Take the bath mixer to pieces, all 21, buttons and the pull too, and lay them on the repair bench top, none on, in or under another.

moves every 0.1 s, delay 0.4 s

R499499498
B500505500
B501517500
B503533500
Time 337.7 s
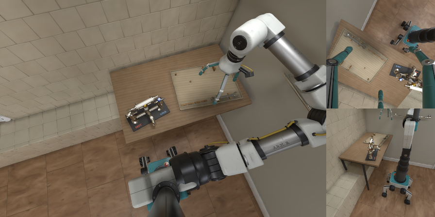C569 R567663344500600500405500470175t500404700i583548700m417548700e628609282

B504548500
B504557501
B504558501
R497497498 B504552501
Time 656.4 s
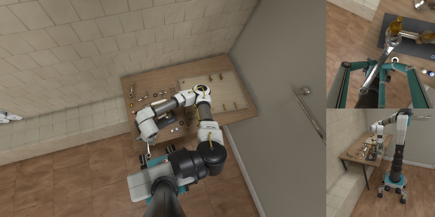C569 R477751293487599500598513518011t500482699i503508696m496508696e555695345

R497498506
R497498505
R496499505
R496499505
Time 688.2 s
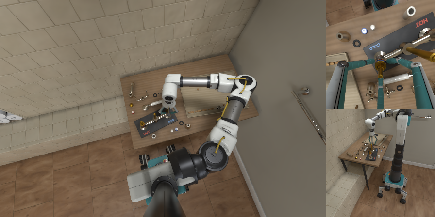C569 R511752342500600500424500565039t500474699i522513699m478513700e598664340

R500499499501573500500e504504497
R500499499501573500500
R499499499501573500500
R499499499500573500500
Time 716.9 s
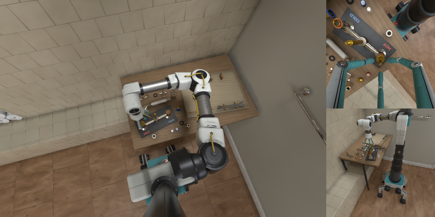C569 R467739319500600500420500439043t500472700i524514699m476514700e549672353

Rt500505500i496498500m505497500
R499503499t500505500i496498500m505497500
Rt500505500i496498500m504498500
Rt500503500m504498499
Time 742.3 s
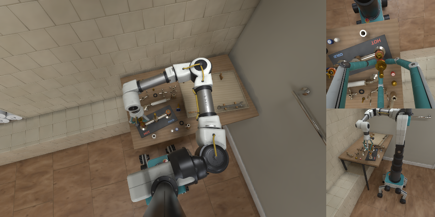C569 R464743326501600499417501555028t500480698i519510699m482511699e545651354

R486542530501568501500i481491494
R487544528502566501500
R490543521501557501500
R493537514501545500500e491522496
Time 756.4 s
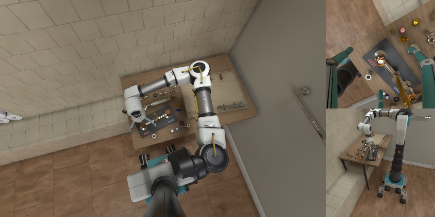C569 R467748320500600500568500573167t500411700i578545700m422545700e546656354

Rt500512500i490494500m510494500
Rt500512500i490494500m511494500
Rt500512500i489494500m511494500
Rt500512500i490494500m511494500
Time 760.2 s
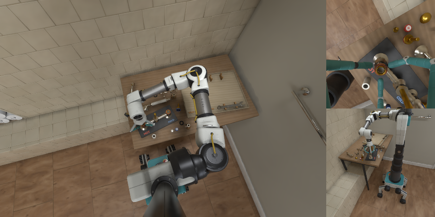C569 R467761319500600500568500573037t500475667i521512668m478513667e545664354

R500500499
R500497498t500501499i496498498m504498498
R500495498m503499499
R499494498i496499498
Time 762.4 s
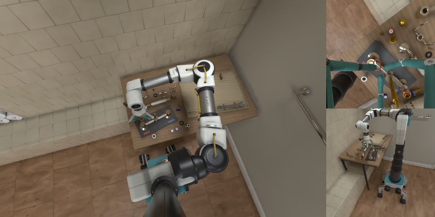C569 R467744334499600500578500562020t500483666i513508665m485508666e553654355

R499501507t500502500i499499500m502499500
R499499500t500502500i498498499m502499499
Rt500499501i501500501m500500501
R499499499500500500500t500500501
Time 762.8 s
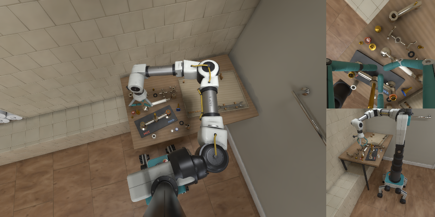C570 R468745354500600500587500549019t500484667i513508667m486508667e555655354

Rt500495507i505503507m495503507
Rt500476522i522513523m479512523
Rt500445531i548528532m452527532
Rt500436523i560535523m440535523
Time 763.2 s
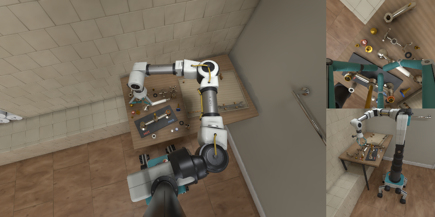C569 R468745355500600500588500548015t500485667i512506667m488507667e555655354

Rt500451508i540523508m460524508
hold
Rt500490498i508505498m492505498
Rt500496499
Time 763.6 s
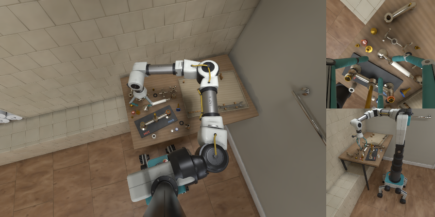C569 R468745355500600500588500548128t500429700i561535701m439535701e555655354

Rt500500499i501501499m499500499
R499499498500498500500t500507500i493496500m507495500
R497499498500495500500t500512500i490494500m510494500
R495499497500492500500t500512500i490494500m510494500
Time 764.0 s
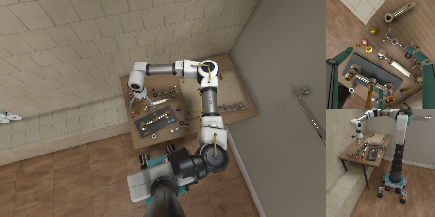C569 R468745355500600500588500548175t500404699i582547700m418548700e555655354

R493499497500490500500t500512500i490494500m510495500
R492499497500489500500t500512500i490494500m510494500
R491499497500487500500t500512500i490494500m510494500
R490500497500485500500t500512500i490494500m510494500
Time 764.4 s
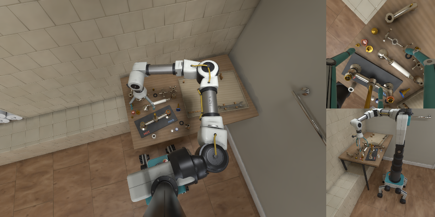C569 R467745355500600500585500552153t500416700i571541700m429541700e554655354

R489500496501484500500t500512500i490494500m510494500
R488500496501483500500t500512500i490494500m510494500
R488500496501482500500t500512500i490494500m510494500
R487501496500481500500t500512500i490494500m510494500
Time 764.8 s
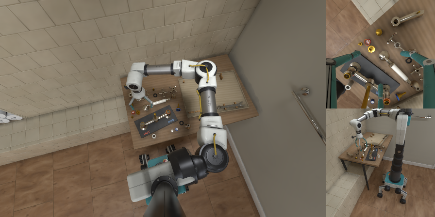C569 R464745354500600500577500564122t500432700i558534700m442534700e552656354

R487501496500480500500t500512500i490494500m510494500
R487502496500480500500t500512500i490494500m510494500
R486502495500480500500t500512500i489494500m510494500
R486503495500480500500t500512500i489494500m511494500
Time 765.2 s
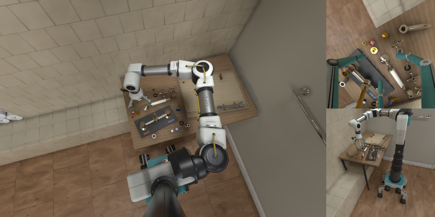C569 R461746353500600500562500578091t500449700i545526700m455526700e548656354

R486504496500480500500t500512500i489494500m511494500
R487504495500479500500t500512500i489494500m511494500
R487505495500479500500t500512500i489494500m511494500
R487505496500480500500t500512500i489494500m511494500
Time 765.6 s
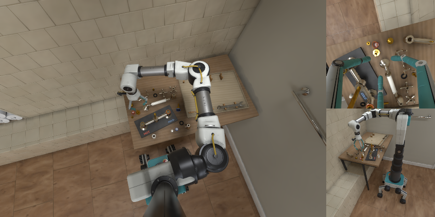C569 R456747352500600500543500590060t500465700i532518700m468518700e544657354

R487506496500481500500t500502499i497498499m503498499
R488506496500482500500t500510497i488493496m512493496
R488506496501482500500t500503500i497498500m503498500
R489506496501483500500t500505499i494496498m507496498
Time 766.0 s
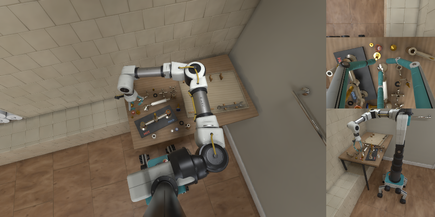C569 R452748351500600500520500598028t500481700i518511700m482511700e539659354

R489505496500484500500t500497502i504502502m497502502
R491505497500486500500t500503499i496498499m504497499
R491505496500487500500t500511496i486492495m514492495
R492504497500488500500t500499501i501501501m499501501
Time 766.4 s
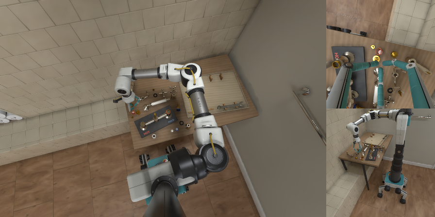C569 R448751350500600500499500600013t500487698i511506698m489507698e535660353

R493503497500490500500
R495502498500493500500
hold
hold
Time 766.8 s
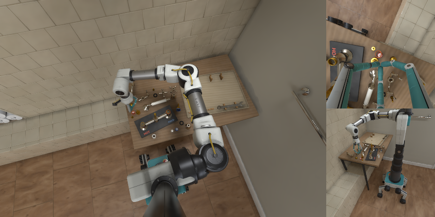C569 R446753349500600500483500599001t500492697i506503697m495503697e533661353

hold
R500506499
R499513499
R500521499
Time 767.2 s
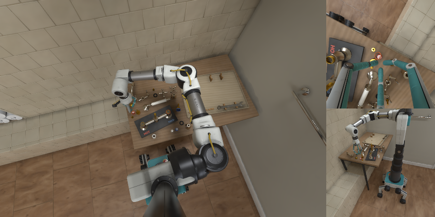C569 R445753349500600500477500597016t500486700i512507699m488507699e532662353

R499525499
R500525499
R500522499
R499514499
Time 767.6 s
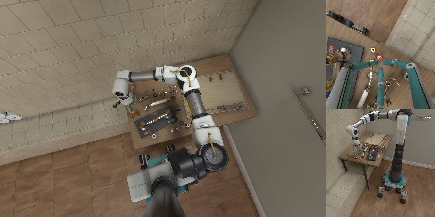C569 R444757349500600500477500597016t500486700i512507699m488507699e531664352

hold
hold
hold
R500499499
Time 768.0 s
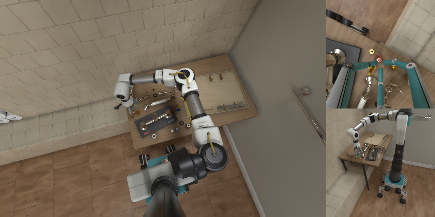C569 R445765349500600500477500597016t500486700i512507699m488507699e530668352

hold
R500502499501501500500
R500506499501503500500
R500511498500504500500
R500513498
R500513499
R500511499
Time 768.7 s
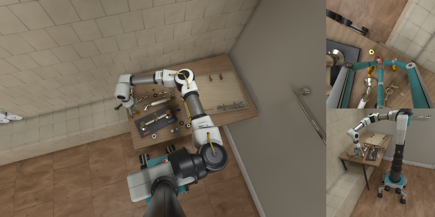C569 R445766349500600500478500598016t500486700i512507699m488507699e530669352

R500507499
R499504499
hold
R499501499t500504500i498499500m502498500
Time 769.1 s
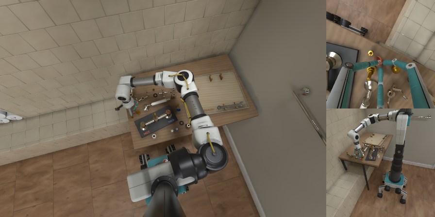C569 R445770349500600500481500598016t500486700i512507699m488507699e530671351

Rt500505500i496498500m504497500
Rt500506500
Rt500506500i496498500m504498500
Rt500506500i496498500m501500500
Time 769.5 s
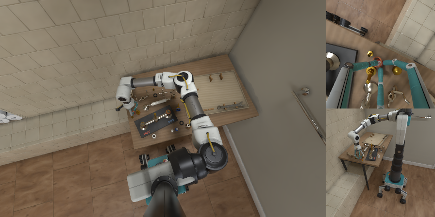C569 R445772349500600500481500598016t500486700i512507699m488507699e530672351

Rt500507499i496498500
Rt500506499i496497500
Rt500502499i499499500m502499499
Rt500504498i496497497m507496497
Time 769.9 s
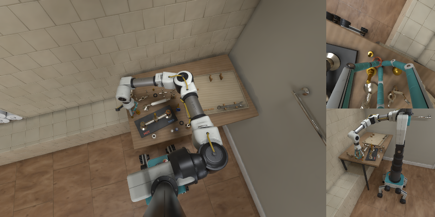C569 R445772349500600500481500598008t500490700i508505699m491506700e530672351

Rt500506497i492495496m510494496
hold
hold
hold
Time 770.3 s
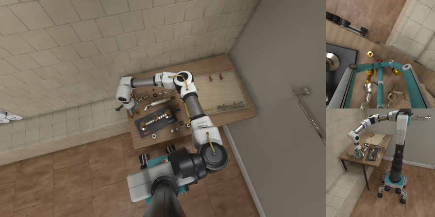C569 R445772349500600500481500598001t500496699i505503699m491505700e530672351

R499498498
R499496498
R499492499
R500490499t500503499i496496498m505498498
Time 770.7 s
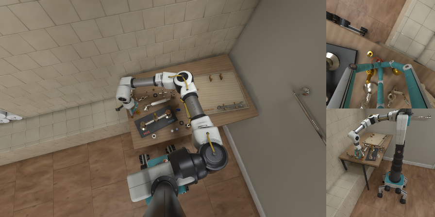C569 R445772349500600500481500598000t500496698i504504698m493504699e530672351

R500488499i497497499m504498499
R500489499i496496498m505498498
Rt500505499i494495498m506497498
Rt500505498i493495497m507496497
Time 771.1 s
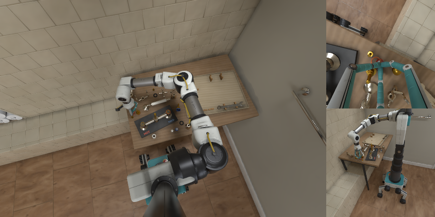C569 R445771349500600500481500598000t500496698i504504699m494503699e530671351

Rt500506498
Ri493494497m507496497
R500495499500501500500t500504499i495495498m506497498
R500489498500502500500t500498500i500499499m501500499
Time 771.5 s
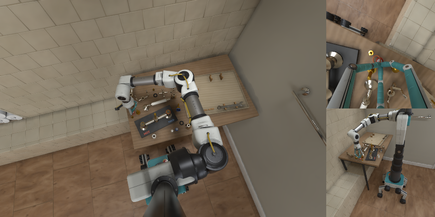C569 R445768349500600500481500598000t500496699i504504699m494504699e530670351

R499480491500513500500t500493500i505502500m496502500
R498475481500527500500t500492501i506503501m495503501
R496481472500541500500t500494501
R496494468500547500500
R497507473500540500500i501500500
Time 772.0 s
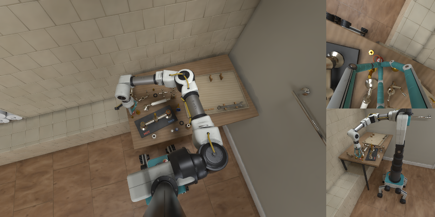C569 R445765349500600500485500599002t500493699i506504699m493504698e531668352

R498512482500528500500
R499511491
R499506496500506500500
hold
